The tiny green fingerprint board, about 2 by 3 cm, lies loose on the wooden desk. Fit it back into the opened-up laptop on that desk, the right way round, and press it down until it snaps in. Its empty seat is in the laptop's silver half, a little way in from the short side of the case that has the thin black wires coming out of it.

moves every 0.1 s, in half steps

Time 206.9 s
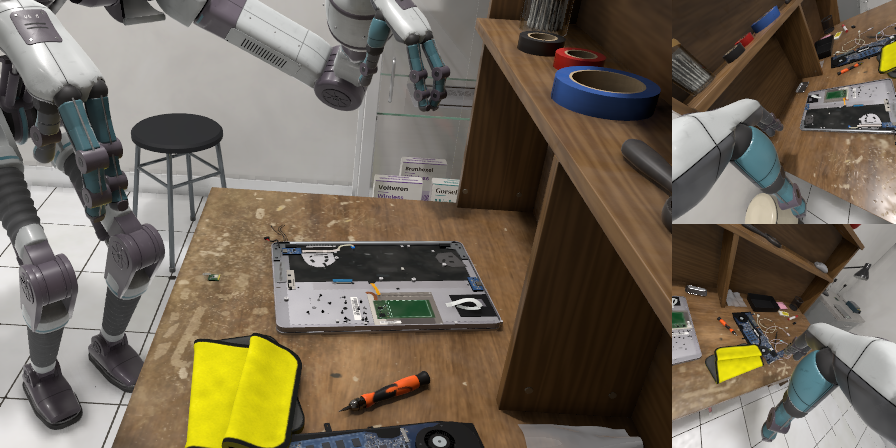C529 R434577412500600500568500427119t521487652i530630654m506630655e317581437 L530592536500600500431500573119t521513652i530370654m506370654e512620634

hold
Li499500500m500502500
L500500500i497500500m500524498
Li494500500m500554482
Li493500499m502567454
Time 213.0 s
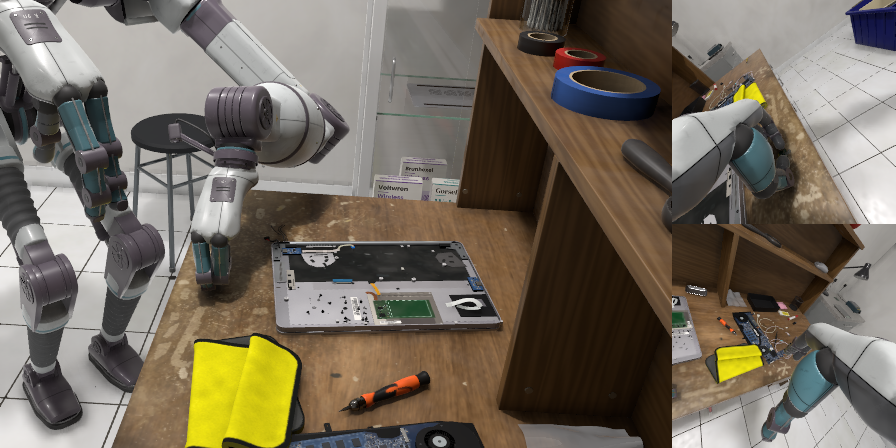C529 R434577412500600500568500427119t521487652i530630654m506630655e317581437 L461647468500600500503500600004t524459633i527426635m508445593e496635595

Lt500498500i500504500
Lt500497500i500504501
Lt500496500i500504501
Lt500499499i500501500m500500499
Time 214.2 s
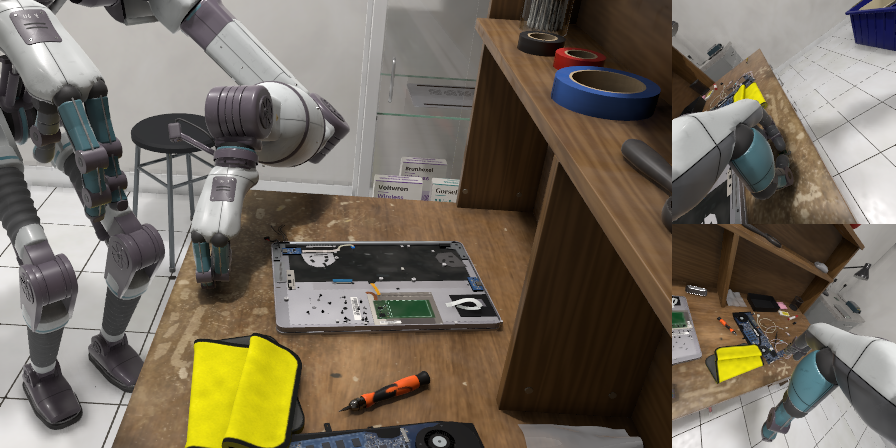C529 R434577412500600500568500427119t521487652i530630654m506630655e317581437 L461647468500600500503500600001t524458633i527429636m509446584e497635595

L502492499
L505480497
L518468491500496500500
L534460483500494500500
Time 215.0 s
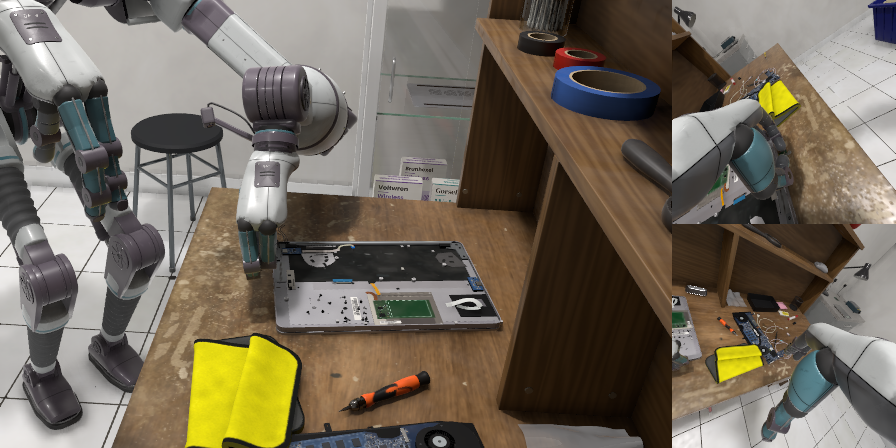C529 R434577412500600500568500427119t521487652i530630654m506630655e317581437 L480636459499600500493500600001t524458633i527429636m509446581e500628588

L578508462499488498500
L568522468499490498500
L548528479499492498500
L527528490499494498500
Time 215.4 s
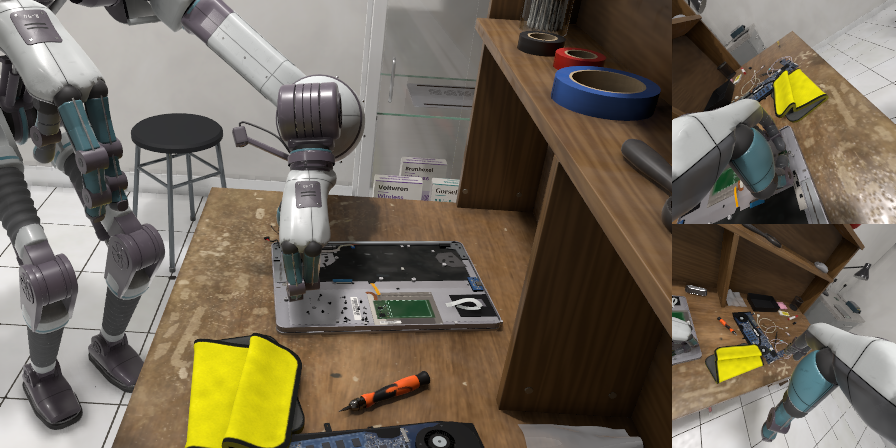C529 R434577412500600500568500427119t521487652i530630654m506630655e317581437 L492640453499600501486499599001t524458633i527429636m509446581e500626585

L509522496
L502516499
L500508500
hold
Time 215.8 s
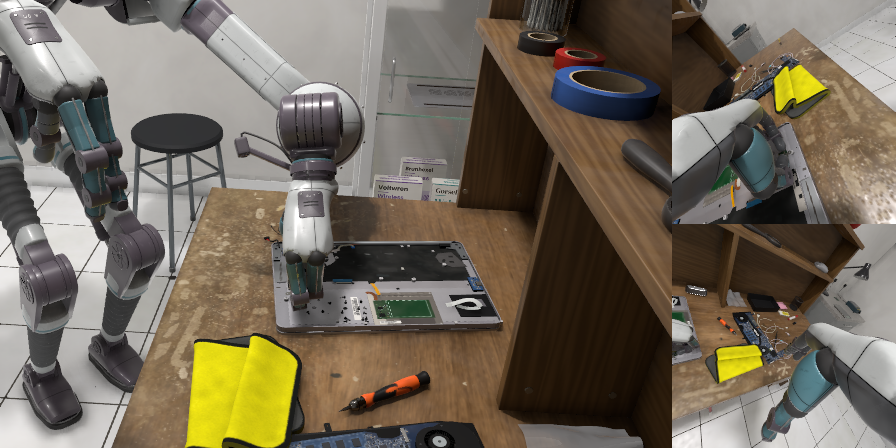C529 R434577412500600500568500427119t521487652i530630654m506630655e317581437 L493643453500600500486500599001t524458633i527429636m509446581e499627586

hold
hold
L499502498499498498500
L498504497500494500500
L497506495
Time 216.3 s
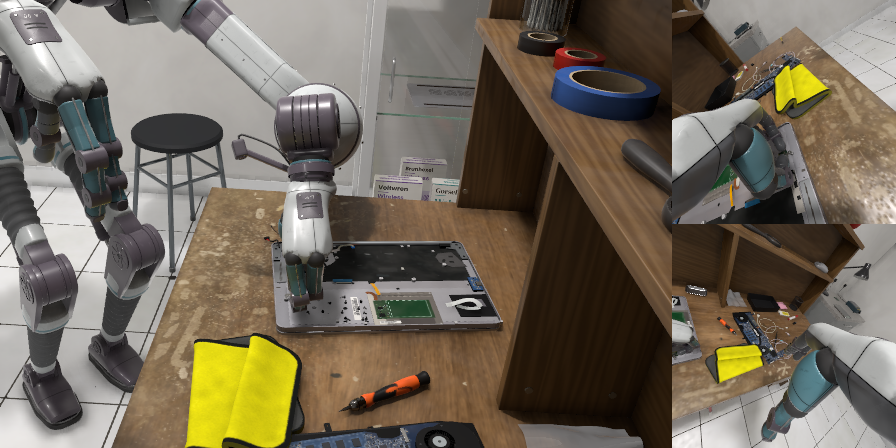C529 R434577412500600500568500427119t521487652i530630654m506630655e317581437 L493644453500600500483500599001t524458633i527429636m509446581e499627586

L498506497500498500500
L500506500
L501506502
L500506500
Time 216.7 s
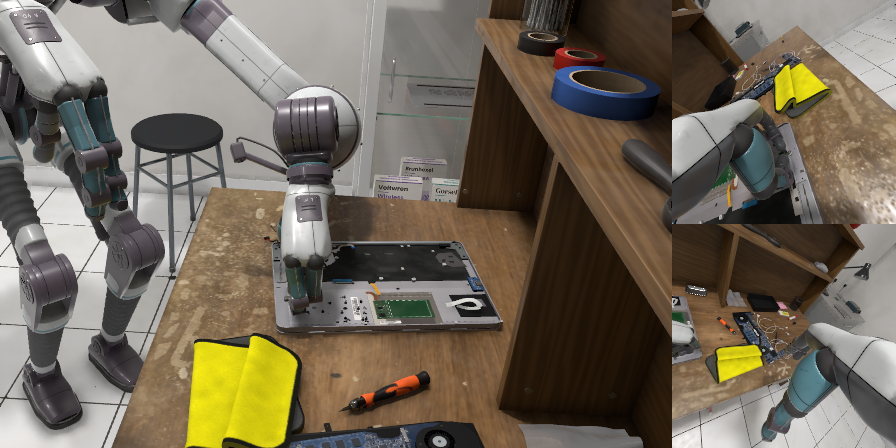C529 R434577412500600500568500427119t521487652i530630654m506630655e317581437 L493645452500600500483500599001t524458634i527429636m509446581e498628585

L500506500
hold
hold
L500506500
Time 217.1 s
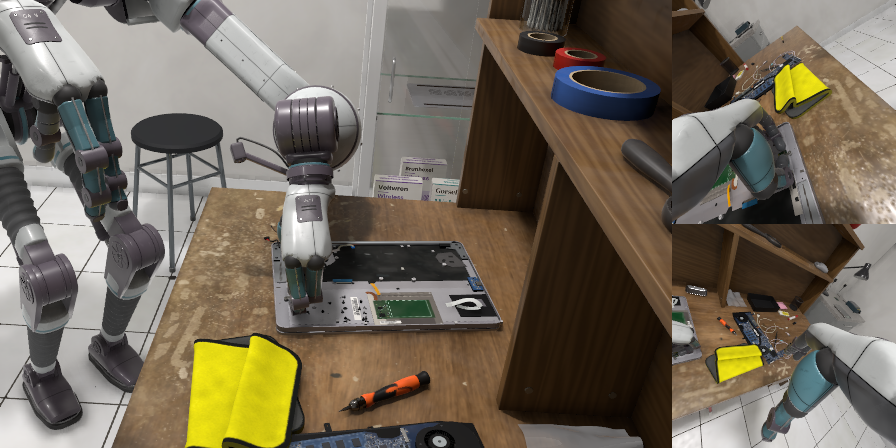C529 R434577412500600500568500427119t521487652i530630654m506630655e317581437 L493645452500600500483500599001t524458634i528429635m509446581e498628585

hold
hold
hold
L500500500t501497499i500504498m500499500
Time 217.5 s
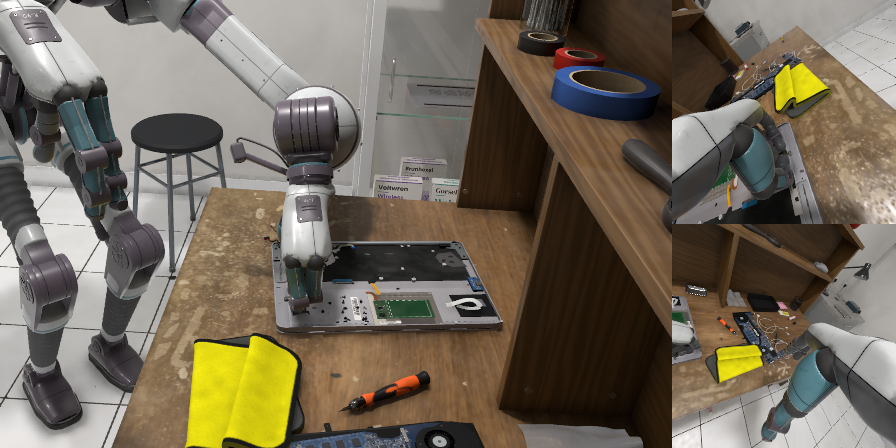C529 R434577412500600500568500427119t521487652i530630654m506630655e317581437 L493645452500600500483500599001t524458634i527429635m509446581e498628585

Lt500499499i500502499
Lt500501500i500499500m500501500
Lm500501500
Lt500501500i500498500
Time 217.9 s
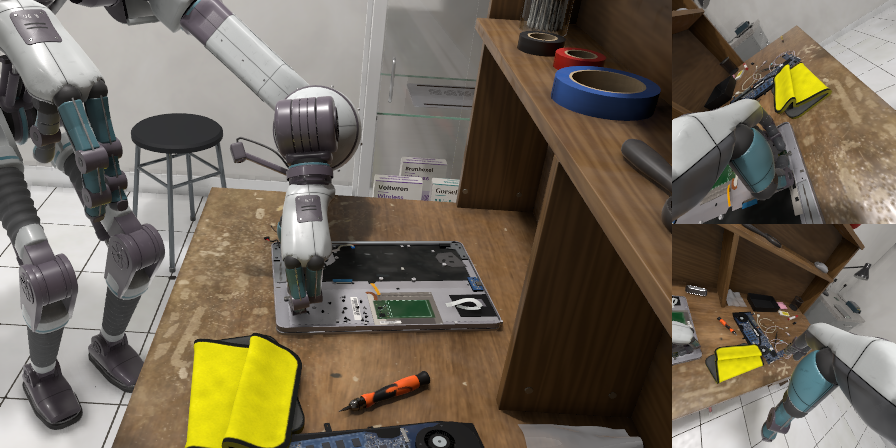C529 R434577412500600500568500427119t521487652i530630654m506630655e317581437 L493645452500600500483500599002t524459634i527428635m509446581e498628585

Lt500502500i500498500
Lt500503500i500497500
Lt500505500i499493500m500500502
Lt500503500i499493500m500500507
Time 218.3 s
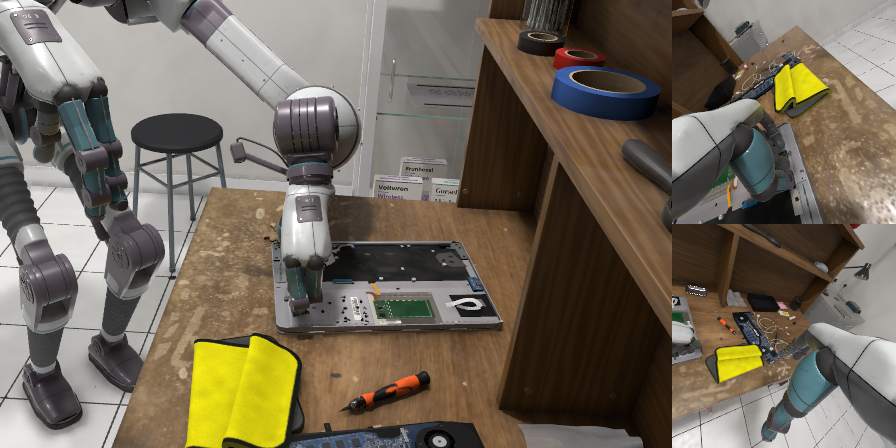C529 R434577412500600500568500427119t521487652i530630654m506630655e317581437 L493645452500600500483500599008t524463634i527423635m509446582e498628585

Lt500501500m500500508
Lm500500508
L500494500i499500501
L501482502m500499503
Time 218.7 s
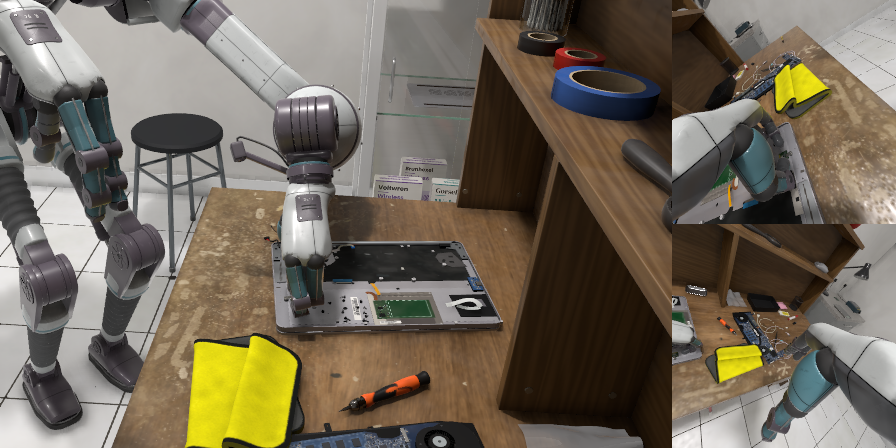C529 R434577412500600500568500427119t521487652i530630654m506630655e317581437 L493644452500600500483500599010t524463634i526420636m509446591e498628585

L503464505i500501500
L505446508
L509432513
L512422518m499500501
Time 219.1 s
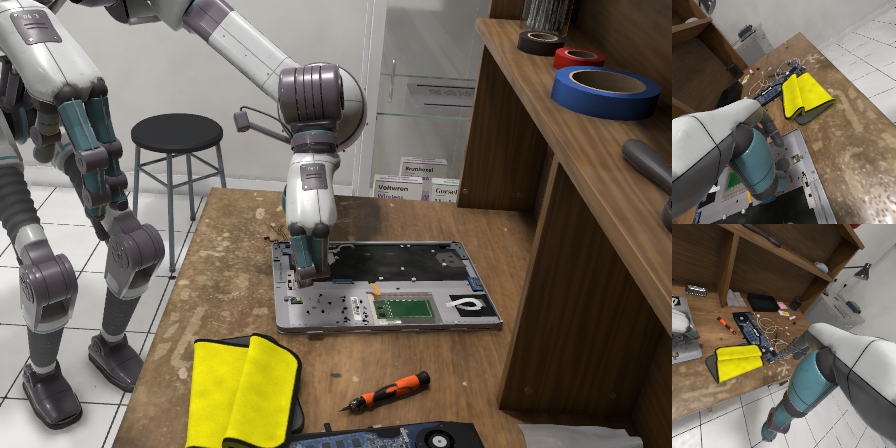C529 R434577412500600500568500427119t521487652i530630654m506630655e317581437 L494631455501600500483500599010t524463634i526421635m509445592e501624585

L516428525
L517440530
L513454525
L508468516
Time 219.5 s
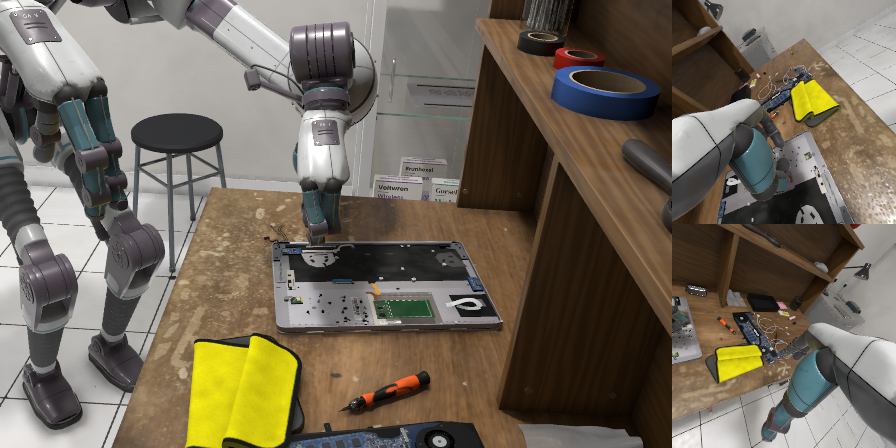C529 R434577412500600500568500427119t521487652i530630654m506630655e317581437 L497619460500600500483500599009t524463634i526421635m508446593e504618586

L503484508
L502494503
L500498500
hold
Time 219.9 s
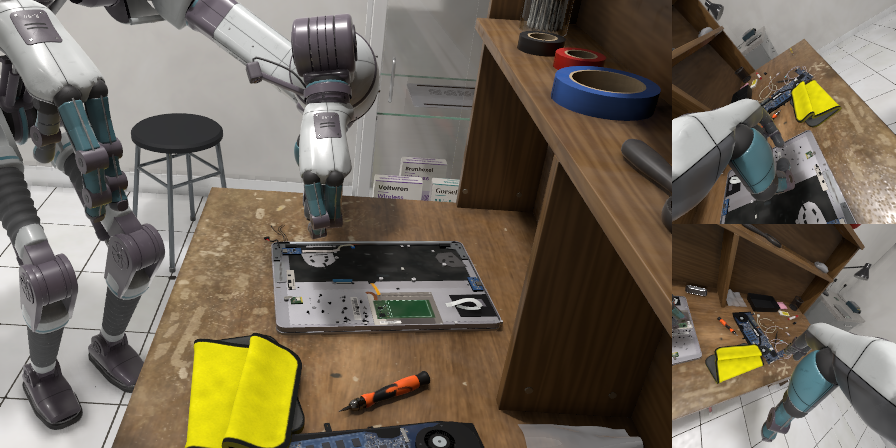C529 R434577412500600500568500427119t521487652i530630654m506630655e317581437 L497618461500600500483500599009t524463634i526421635m508446593e505617586

L500500500
hold
hold
hold
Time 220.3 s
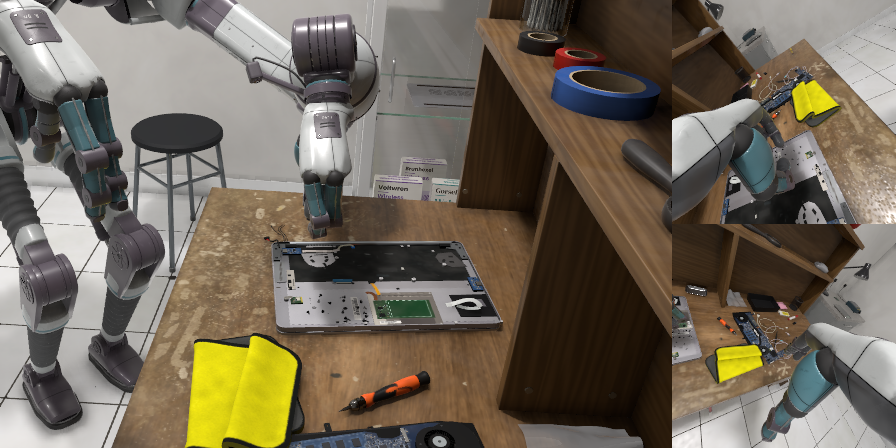C529 R434577412500600500568500427119t521487652i530630654m506630655e317581437 L498618461500600500483500599009t524463634i526421635m508446593e505617586

hold
hold
hold
hold
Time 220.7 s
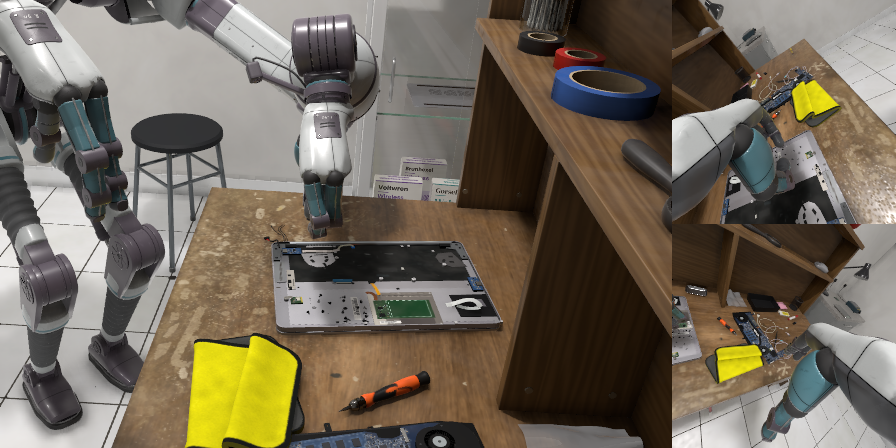C529 R434577412500600500568500427119t521487652i530630654m506630655e317581437 L498618461500600500483500599009t524463634i526421635m508446593e505617586

done
